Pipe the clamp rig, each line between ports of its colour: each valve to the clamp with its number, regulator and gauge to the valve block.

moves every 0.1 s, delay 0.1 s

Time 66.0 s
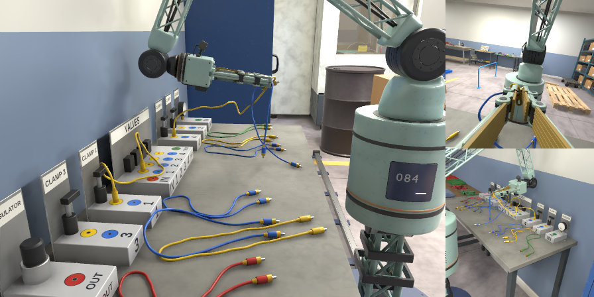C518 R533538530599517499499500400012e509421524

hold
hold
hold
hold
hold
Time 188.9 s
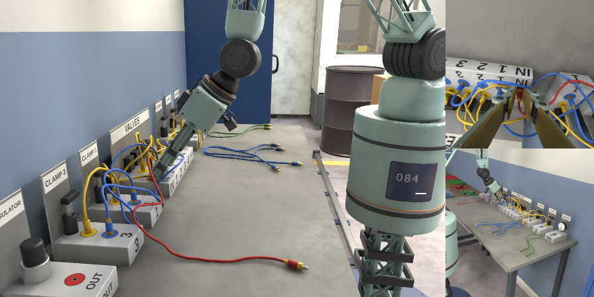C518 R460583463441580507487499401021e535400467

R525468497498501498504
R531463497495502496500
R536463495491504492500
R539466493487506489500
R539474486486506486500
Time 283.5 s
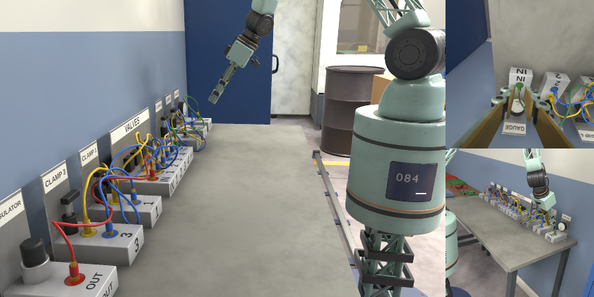C518 R495563621448585504487497401024e572386581

R542463495499499499540
R540461494499499499540
R535460495499500498540
R530460495499500498540
R526462495499499498540
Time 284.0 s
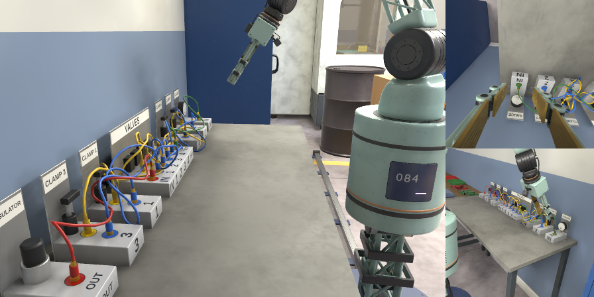C518 R515542619448585505487497401074e595370567

R520468496499499499540
R514475498499500499540
R508485500499500499540
R504492500499500499540
R502497500499499499537
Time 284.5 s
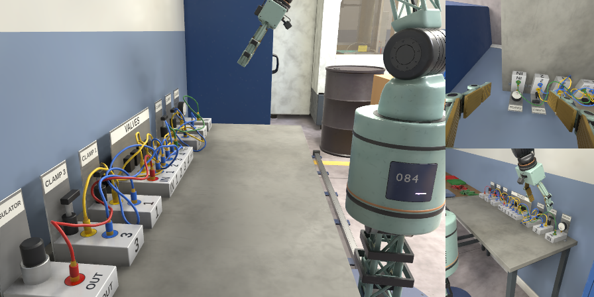C518 R523528617448585504487496401146e609363555

hold
hold
hold
hold
hold
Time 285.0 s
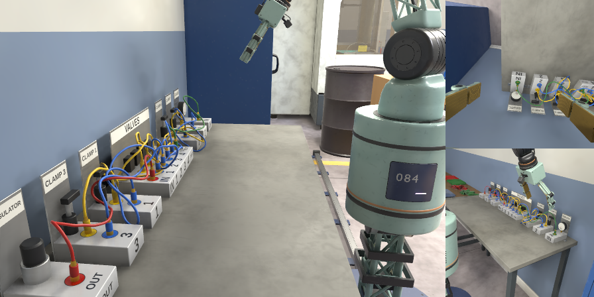C518 R523528617449586503488496401176e609363554

hold
hold
hold
hold
hold
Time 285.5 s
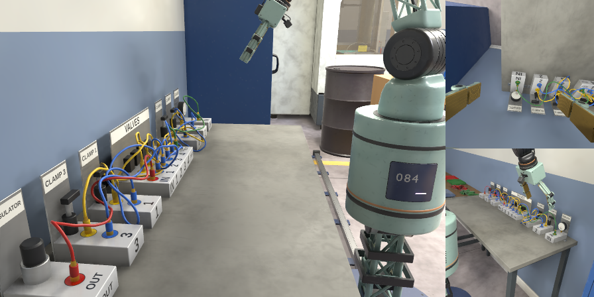C518 R523528617449586503488496401176e609363554

done
